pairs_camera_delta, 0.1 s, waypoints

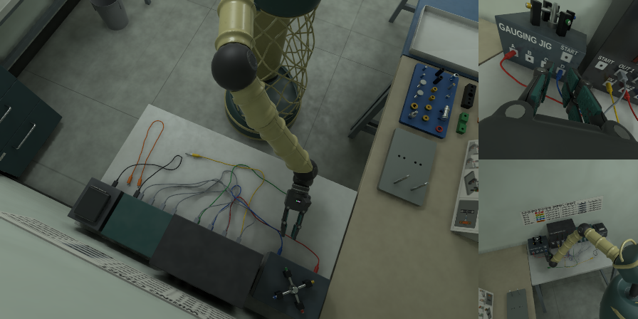R 179 260 1058, -25 97 2, -97 -25 6, 27. Base. Camera 1175, 2 -32 -95

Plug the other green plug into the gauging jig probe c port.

position x=+3 y=-9 z=+1 rotation rx=+0.3 ry=-1.4 rz=-3.8 | base forward=+0 left=+0 turn_left=-0.1
